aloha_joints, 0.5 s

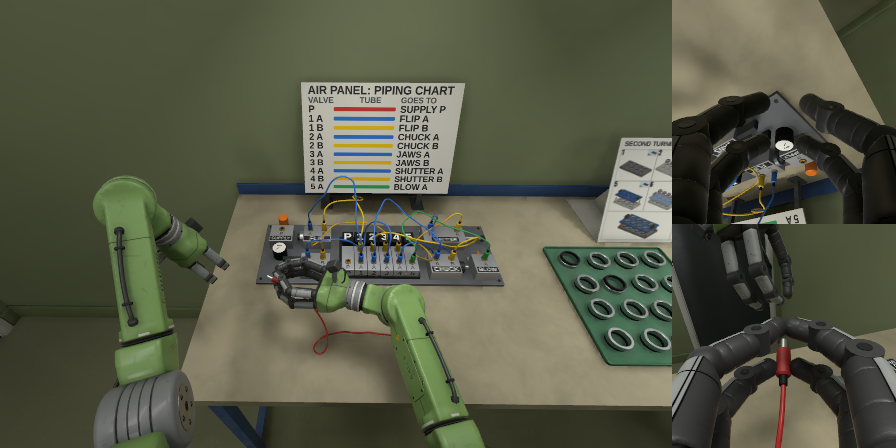R joints -12 -24 61 54 105 -70 22, 518 117 163, 31 95 -6, 95 -31 0, 0, tips 18 -5 146, 18 7 146, -18 11 147, -18 -13 147. L joints 17 -3 63 64 77 -149 -78, 551 276 159, 24 -20 -95, 64 77 0, 21, tips 18 19 147, 18 -18 147, -18 -18 147, -18 18 147. Torso joints 774. Base. Head 0 46. Camera 114 1 742, 70 0 -72, 0 -100 0
[0.302, -0.048, 1.098, 1.113, 1.347, -2.598, -1.363, 0.17, 0.018, 0.019, 0.147, 0.018, -0.018, 0.147, -0.018, -0.018, 0.147, -0.018, 0.018, 0.147, -0.208, -0.427, 1.071, 0.936, 1.832, -1.230, 0.386, 0.00, 0.018, -0.005, 0.146, 0.018, 0.007, 0.146, -0.018, 0.011, 0.147, -0.018, -0.013, 0.147, 0.774, 0.000, 0.000, 0.000, 0.000, 0.798]

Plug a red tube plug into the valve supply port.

[0.301, -0.048, 1.098, 1.113, 1.346, -2.598, -1.363, 0.17, 0.018, 0.019, 0.147, 0.018, -0.018, 0.147, -0.018, -0.018, 0.147, -0.018, 0.018, 0.147, -0.133, -0.392, 1.061, 0.984, 2.079, -1.329, 0.388, 0.00, 0.018, -0.001, 0.145, 0.018, 0.002, 0.144, -0.018, 0.003, 0.144, -0.018, -0.004, 0.144, 0.774, 0.000, 0.000, 0.000, 0.000, 0.799]
